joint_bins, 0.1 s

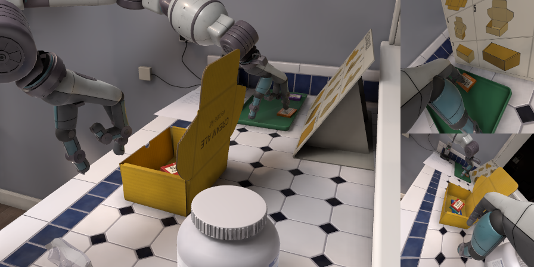R joints 96 47 -68 98 97 -63 -25, 736 -103 167, 3 8 -100, 33 94 8, 31, tips 21 22 154, 22 93 154, 9 54 93. L joints 112 56 -107 76 56 -71 92, 841 569 33, 0 0 -100, -50 -87 0, 85, tips 21 13 152, 21 -129 153, 9 -54 93. Torso joints 489. Base. Camera 1149 -580 474, -39 82 -41, 90 43 0

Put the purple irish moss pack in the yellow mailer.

128 128 128 128 128 128 128 66 128 128 128 128 128 128 128 128 128 127 128 128 128 128 128 128 182 128 128 128 128 128 128 128 128 128 128 128 128 128
